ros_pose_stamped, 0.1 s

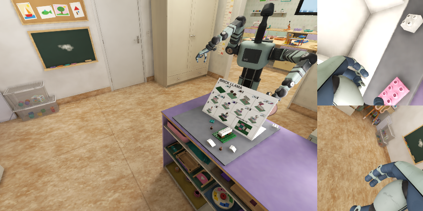R 522 -302 333, 0 0 -100, 50 -87 0, 47, tips 13 9 104, 20 69 105, 5 69 105, -8 34 55. L 599 278 57, 0 0 -100, -84 54 0, 27, tips 13 -12 90, 13 -67 91, 5 -37 62, -8 -34 56. Base. Camera 1770 372 752, -59 -59 -55, -69 72 -3
right_pose: {position: {x: 0.5225, y: -0.3023, z: 0.3329}, orientation: {x: 0.967, y: 0.257, z: -0.002, w: 0.001}}
right_gripper: {position: 0.0469}
right_thumb: {thumb_x: 0.0125, thumb_y: 0.0094, thumb_z: 0.1042}
right_index: {index_x: 0.0198, index_y: 0.0689, index_z: 0.1054}
right_middle: {middle_x: 0.0052, middle_y: 0.0689, middle_z: 0.1049}
right_ring: {ring_x: -0.0085, ring_y: 0.0340, ring_z: 0.0553}
left_pose: {position: {x: 0.5993, y: 0.2783, z: 0.0575}, orientation: {x: -0.481, y: 0.877, z: 0.000, w: 0.000}}
left_gripper: {position: 0.0274}
left_thumb: {thumb_x: 0.0128, thumb_y: -0.0119, thumb_z: 0.0904}
left_index: {index_x: 0.0131, index_y: -0.0672, index_z: 0.0911}
left_middle: {middle_x: 0.0055, middle_y: -0.0366, middle_z: 0.0620}
left_ring: {ring_x: -0.0085, ring_y: -0.0338, ring_z: 0.0560}
base: {forward: 0.0000, left: 0.0000, turn_left: 0.000}

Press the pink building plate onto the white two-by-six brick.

right_pose: {position: {x: 0.5226, y: -0.3022, z: 0.3329}, orientation: {x: 0.967, y: 0.256, z: -0.002, w: 0.001}}
right_gripper: {position: 0.0474}
right_thumb: {thumb_x: 0.0126, thumb_y: 0.0095, thumb_z: 0.1043}
right_index: {index_x: 0.0197, index_y: 0.0690, index_z: 0.1054}
right_middle: {middle_x: 0.0051, middle_y: 0.0694, middle_z: 0.1048}
left_pose: {position: {x: 0.5966, y: 0.2811, z: 0.0443}, orientation: {x: -0.477, y: 0.879, z: 0.000, w: -0.001}}
left_gripper: {position: 0.0279}
left_thumb: {thumb_x: 0.0127, thumb_y: -0.0118, thumb_z: 0.0904}
left_index: {index_x: 0.0132, index_y: -0.0676, index_z: 0.0909}
left_middle: {middle_x: 0.0055, middle_y: -0.0366, middle_z: 0.0619}
left_ring: {ring_x: -0.0085, ring_y: -0.0338, ring_z: 0.0561}
base: {forward: 0.0000, left: 0.0002, turn_left: 0.000}
